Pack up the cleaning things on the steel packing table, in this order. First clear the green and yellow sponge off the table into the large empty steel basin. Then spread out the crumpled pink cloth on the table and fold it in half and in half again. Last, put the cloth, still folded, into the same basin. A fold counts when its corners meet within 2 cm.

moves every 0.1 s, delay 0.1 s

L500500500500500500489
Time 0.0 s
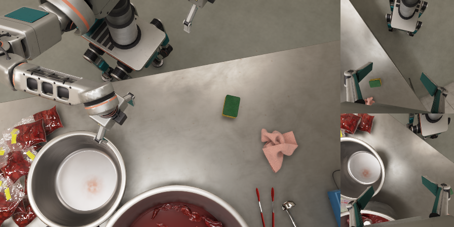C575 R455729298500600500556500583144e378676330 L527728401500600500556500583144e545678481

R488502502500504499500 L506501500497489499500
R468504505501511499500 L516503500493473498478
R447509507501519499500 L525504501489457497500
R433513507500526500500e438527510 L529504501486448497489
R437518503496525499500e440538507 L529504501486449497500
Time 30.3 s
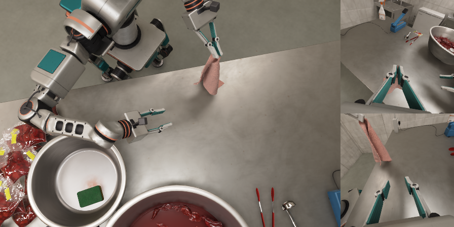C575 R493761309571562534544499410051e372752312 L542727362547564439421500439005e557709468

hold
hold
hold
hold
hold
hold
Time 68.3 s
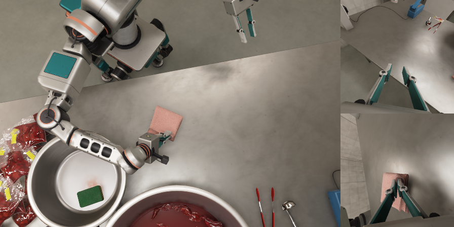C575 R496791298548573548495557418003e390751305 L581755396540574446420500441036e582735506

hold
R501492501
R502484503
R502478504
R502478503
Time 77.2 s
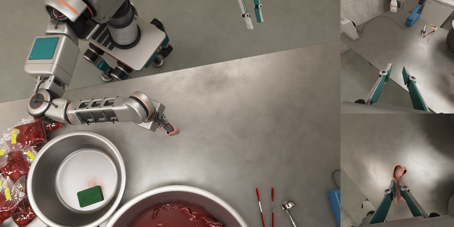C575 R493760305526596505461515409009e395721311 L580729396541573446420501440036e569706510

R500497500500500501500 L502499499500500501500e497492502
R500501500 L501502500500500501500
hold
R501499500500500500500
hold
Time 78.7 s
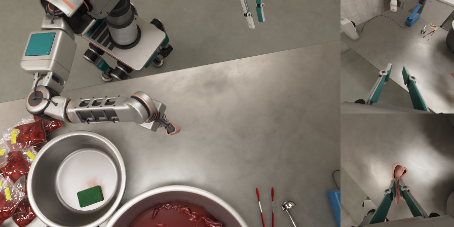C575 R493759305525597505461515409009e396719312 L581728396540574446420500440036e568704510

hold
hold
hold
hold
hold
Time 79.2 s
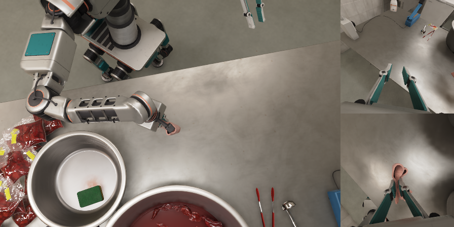C575 R493759305525597505461515409009e396719312 L581728395540574446420500440036e568704510

hold
R485481491499508499500
R469462482497517497500
R454445473496524495500
R446441470496526495500
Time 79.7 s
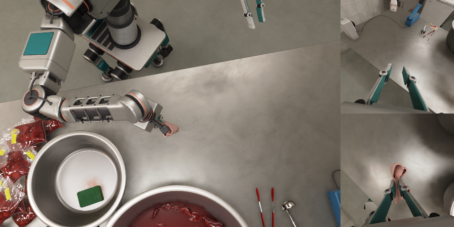C575 R486751301528596499450514415009e389717312 L581728395540574446420500441036e568704510

R442447466496525495500
R438456463497524496500
R432469461497521497500
R427480459498517498500
R425490458498514498500
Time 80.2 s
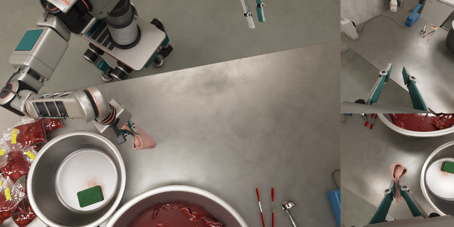C575 R462734287532594486427515433009e371716317 L581728396540574446420500441036e568704510

R424496457498512499500
R424499457498512499500
R424501457498511499500
R425506458499511499500
R429515461499510499500
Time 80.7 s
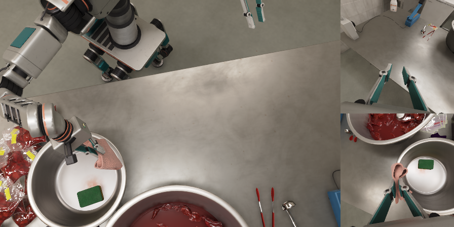C575 R432733270532592479419516444009e355722323 L581728396540574446420500441036e568704510

R444532471501508499500
R462548482502506499500
R481561494503503500500
R493567500504501500500e479517516 Le500501500
R499569504505500500500e482516513
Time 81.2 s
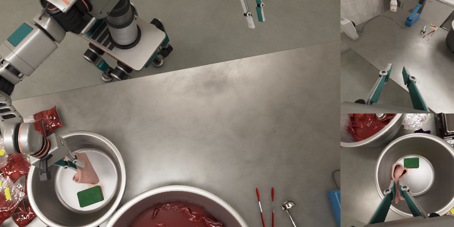C575 R417751263531593479415517450009e344728330 L581728396540574446420500441036e568704510

R500569505505500499500e486516512 Le500502499
R496565502504500499500
R491559498503500499500
R484551493
R478545489
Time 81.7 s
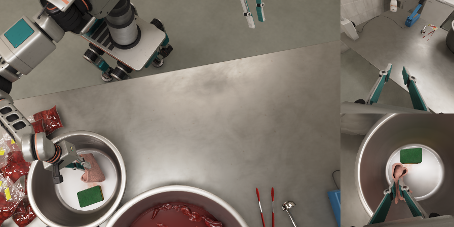C575 R415776263531594484415520451009e339733334 L581728396540574446420500441036e568704510

R475540486
R472537485
R472535484e495508506
R472534484500500500510
R477524486
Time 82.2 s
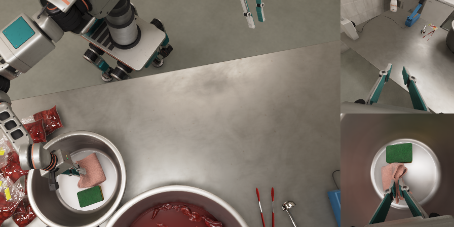C575 R404792257531594485415521451016e337736337 L581728395540574446420500440036e568705510

R481513489500500500529
R486503492
R488499493500500500515
R490498494
R492498495
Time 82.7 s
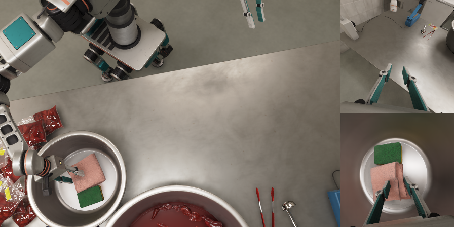C575 R399793254532594485415521451048e336736337 L581728395540574446420500441036e568705510

hold
hold
hold
hold
R500483500
R501465499
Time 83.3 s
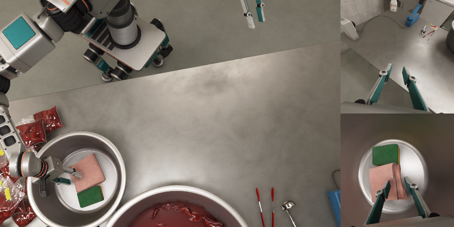C575 R398792254532594485415521451048e336736337 L581728395540574446420500440036e568705510

R505447492
R508442486e518487484
R508455487
R506474491
hold
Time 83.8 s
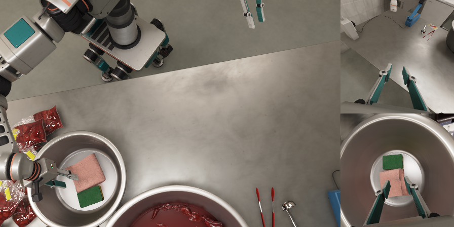C575 R400774250532594485416521451048e341732333 L581728395540574446420500440036e568705510

R500496499
hold
hold
R495513514511498508500
R489527528522495515500
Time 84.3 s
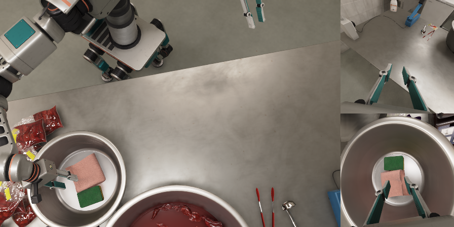C575 R400774250531594487415521451048e342731332 L581728396540574446420500440036e568705510

R486539539531493521500
R485543540532492522500
R489539532525494517500
R493534520516496511500
R497529510
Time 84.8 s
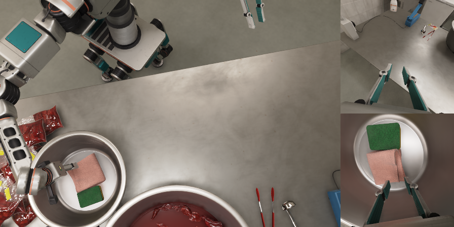C575 R395789263508597523415518451048e353728324 L581728395540574446420500440036e568705510

R499525504
R499518502501500501500
R499511500
hold
R500502500
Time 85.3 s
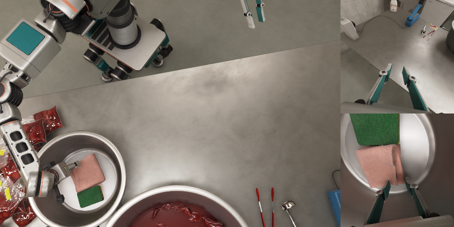C575 R395795264505597525415518451048e354728323 L581728396540574446420500440036e568705510

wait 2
R499500499501500499500
R497500498501500498494
R496501498502500497500
R495501497502500496490
R495501497503500496500
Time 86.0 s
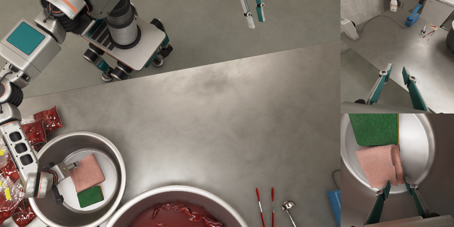C575 R394795264507596526415520451039e355728323 L581728396540574446420500440036e568705510

R496501497503500495494
R496501497504500494500
R496501497503500494500
R497501498503500495500
R498501499501500497500
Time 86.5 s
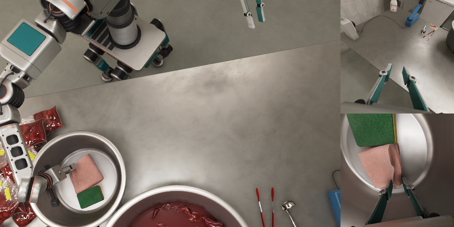C575 R392795263514594531417528452032e356729322 L581728396540574446420500441036e568705510

hold
R499500500500500500495
hold
hold
hold
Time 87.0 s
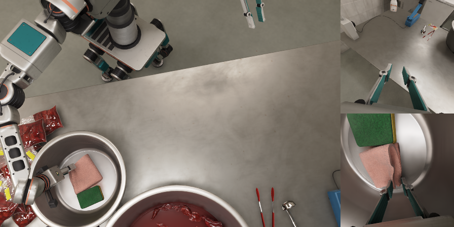C575 R392795263516594532417530452027e356729322 L581728396540574446420500440036e568705510

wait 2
R500501499504499499500
R499501498509498499500e528497487
R499501498512497498500
R500498497512497499510
R502489499504498501500
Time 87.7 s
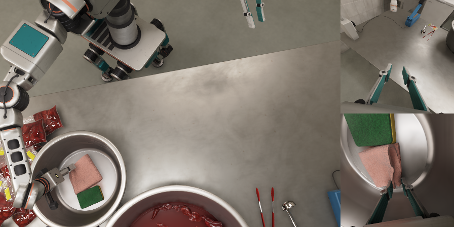C575 R392796262517590540419536454027e366728318 L581728395540574446420500440036e568705510

R505480501495501503540
R510477505487503505535
R516479509481505506540
R523485513478506507540
R529490516477507508500
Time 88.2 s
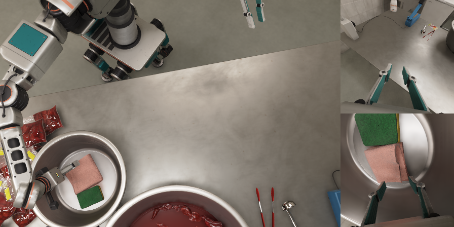C575 R395789263512594531416527452097e355728323 L581728396540574446420500440036e568705510

R526493515481506506500
R518496511
R509498506494502501500
hold
hold
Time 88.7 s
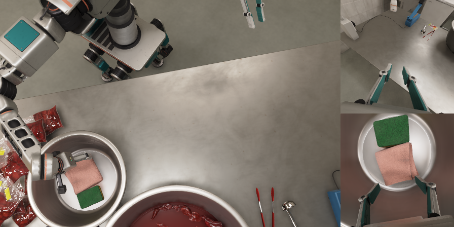C575 R402787268507599510412511454112e347729328 L581728395540574446420500441036e568705510

hold
R499502501501500500510
R493509502506505502500
R488517505511510505500
R488521505511511505500
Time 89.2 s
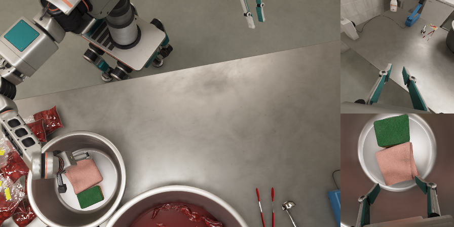C575 R402788268506599512411511456122e348729327 L581728396540574446420500441036e568705510

R491522504
R496520502
R498518501
R500513500
R500508500
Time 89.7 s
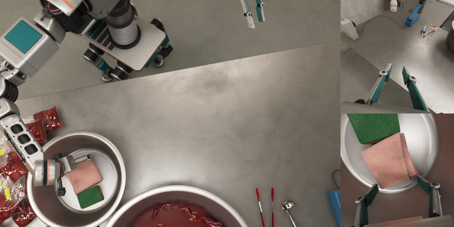C575 R399797269504598520407511464122e349729326 L581728396540574446420500440036e568705510

R500503500500500500500
hold
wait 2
R499500499
R498500499500500501495
R497500498
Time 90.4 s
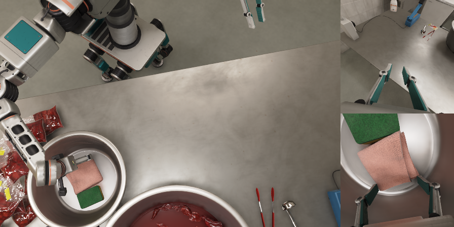C575 R399797269504598520407511464122e350729326 L581728396540574446420500440036e568705510

R496500498500500501490
R496499498
R495499498500500500492
R495499497
R495499497
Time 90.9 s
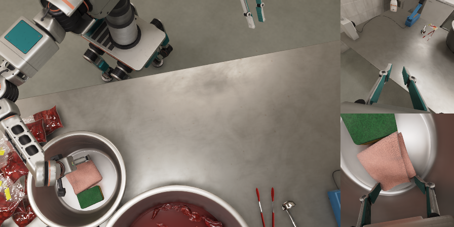C575 R397797269503598520407510464104e350729326 L581728396540574446420500441036e568705510

hold
hold
hold
R500500500500500500494
hold
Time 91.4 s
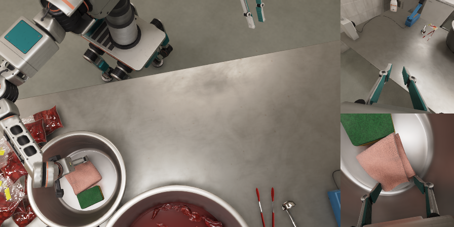C575 R396797268503598520407510464103e350729326 L581728396540574446420500440036e568705510

hold
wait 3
R499500500
R498500499500500499497
R497500499500500499497
R497500499501500499497
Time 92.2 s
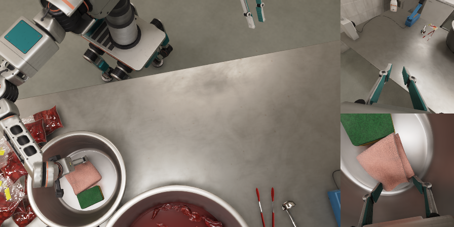C575 R396796268503598520407510464096e349729326 L581728396540574446420500440036e568705510

R498500499
hold
R499500499500500500500
R499500500500500500495
hold
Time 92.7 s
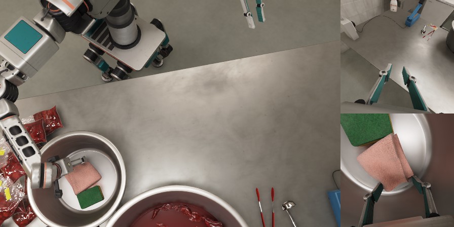C575 R395796268503598520407511464092e349729326 L581728396540574446420500440036e568705510

hold
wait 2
R501499500499500503500
R501497500497500506500
R502495500496500509500
R502493500496500509500
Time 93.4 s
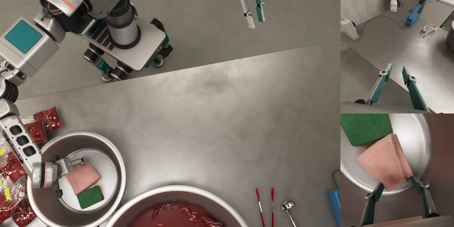C575 R395796268500598519407507464090e350729326 L581728395540574446420500440036e568705510

R500487500498500505500
R498480498499500500520
R500474492498500495500
R503473487496500491500
R504479488
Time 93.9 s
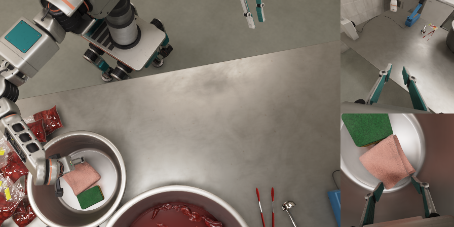C575 R395789267497599515407503464096e350728326 L581728396540574446420500440036e568705510

R503488492
R501495496499501498500
hold
hold
hold
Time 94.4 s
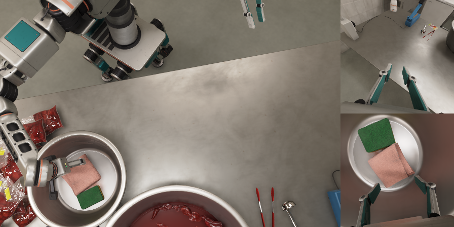C575 R396785264503599513407507464110e349728326 L581728395540574446420500440036e568705510

hold
hold
R496502497499494501473
R493504494498488502460
R490506491497484503460
R490506490497482503460
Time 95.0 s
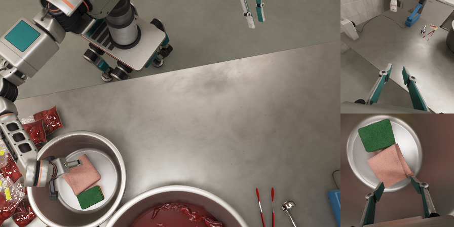C575 R394786262500599511410505456068e350728326 L581728395540574446420500441036e568705510

R490506490497482503465
R490507491497483503471
R492511492498487502500
R494515495498491502500
R497519497499495501500
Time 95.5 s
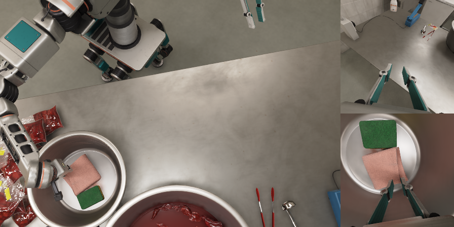C575 R391789259495600508421501439025e350728326 L581728396540574446420500441036e568705510

R498519499
R499514499
hold
R500504500
hold
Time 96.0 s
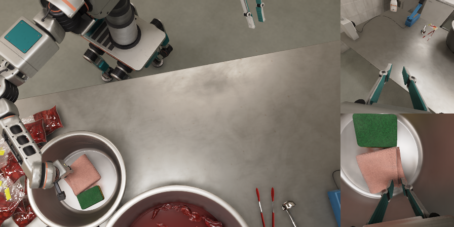C575 R391794259494600507422500437025e350728326 L581728396540574446420500440036e568705510

hold
hold
R501502500
R502503501500500500490
R503503502
R504503504500500500490
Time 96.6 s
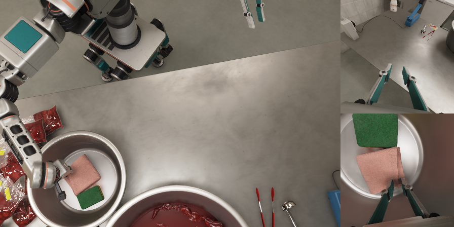C575 R391795259495600507422500437015e350728326 L581728396540574446420500440036e568705510

R504503504500500500492
R505503504
hold
R502502502
hold
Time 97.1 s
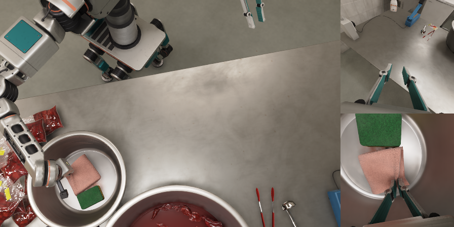C575 R393795260495600507422500437007e350728326 L581728396540574446420500440036e568705510

hold
hold
hold
R501502501
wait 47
R500501500
hold
R500500500
hold
hold
hold
R499494500
R498486499
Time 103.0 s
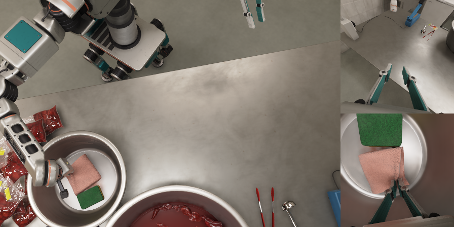C575 R393795261495600507422500437007e350728326 L581728396540574446420500440036e568705510

R496480497
R493478494
R490482491
R488487490
R490493492
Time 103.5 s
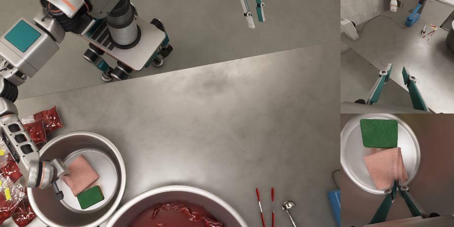C575 R390788258495600507422500437007e350728326 L581728396540574446420500440036e568704510

hold
hold
hold
hold
R506510505
R512519510
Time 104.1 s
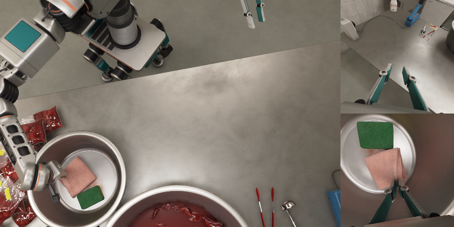C575 R389787257495600507422500437007e350728326 L581728396540574446420500440036e568705510

R515525513500502500500
R515524512500504501500
R514517511498508502500
R514510510496510505500
R514505511494512508500
